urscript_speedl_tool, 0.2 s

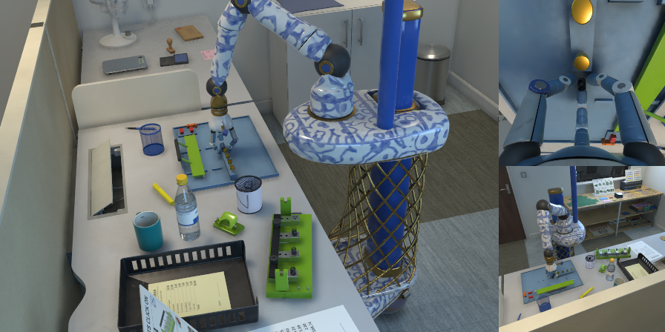R -164 1078 1815, 1 100 0, -96 1 29, 19, tips 0 -18 147, 15 9 147, -15 9 147. Base. Camera 1106, -3 54 84, 100 6 0

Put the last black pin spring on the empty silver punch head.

speedl(in_tool([0.000, 0.000, 0.000, 0.00, 0.00, 0.00]), a=5)
rq_move(237)
set_thumb([0.000, 0.025, 0.000])
set_index([-0.021, -0.012, -0.001])
set_middle([0.024, -0.015, 0.000])
set_base([0.000, 0.000, 0.00])
